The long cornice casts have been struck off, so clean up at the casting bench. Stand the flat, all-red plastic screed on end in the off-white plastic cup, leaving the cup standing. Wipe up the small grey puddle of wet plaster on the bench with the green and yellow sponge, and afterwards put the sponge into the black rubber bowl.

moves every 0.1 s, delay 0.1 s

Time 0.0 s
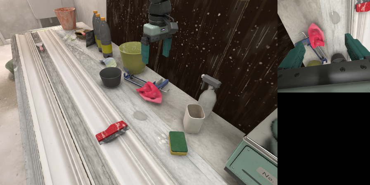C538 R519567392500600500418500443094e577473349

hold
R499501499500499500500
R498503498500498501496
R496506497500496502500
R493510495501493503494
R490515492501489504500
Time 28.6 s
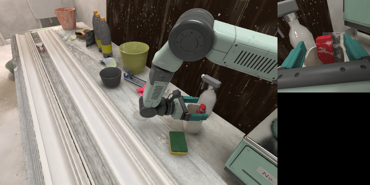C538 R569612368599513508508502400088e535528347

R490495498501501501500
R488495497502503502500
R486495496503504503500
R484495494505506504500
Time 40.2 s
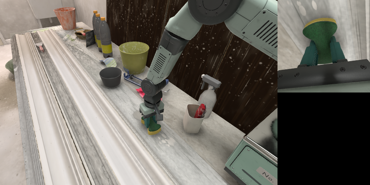C538 R516640369500600499409500458031e543508349

R499503502501500500506
hold
R497502504
R496502506
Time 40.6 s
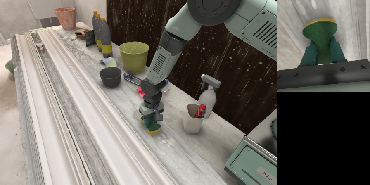C538 R515641369500600500409500458031e543508349

R495503508500500500506
R494503509
R493502510
R492502510
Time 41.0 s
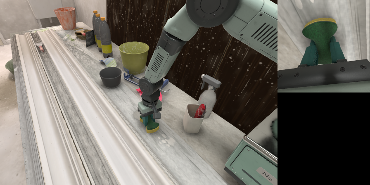C538 R513641372501600499410500457030e543509350

R493503510
R493503510
R492502511
R492502510
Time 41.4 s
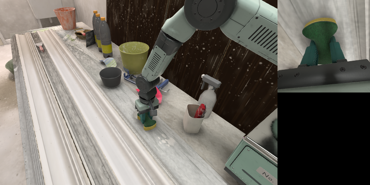C538 R510641376501600500410500457030e542511351

R492502510
R492502510
R492502510
R492502510
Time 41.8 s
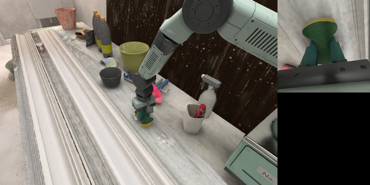C538 R507641380501600500409500457030e542513353

R491502510
R492501509
R492501510
R492502511
